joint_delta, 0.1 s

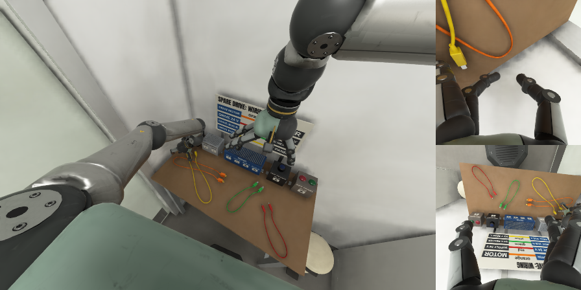R joints 123 15 -92 111 -84 32 98, 411 -6 483, 0 0 -100, 0 100 0, 126, tips 0 -76 145, 23 103 129, 0 74 147, -23 103 129. L joints 65 26 -101 41 -78 -37 72, 572 477 72, -5 66 -75, -72 49 48, 28, tips 0 24 145, 23 -100 132, 0 -22 147, -23 -103 129. Torso joints 911. Base. Camera 129 29 814, 61 23 -76, 35 -94 0

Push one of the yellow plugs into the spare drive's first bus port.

R500500500500500500500500t500500500i500500500r500500500 L511523509557496492516499t500501500i500497497m500500500r500500500 B500500500
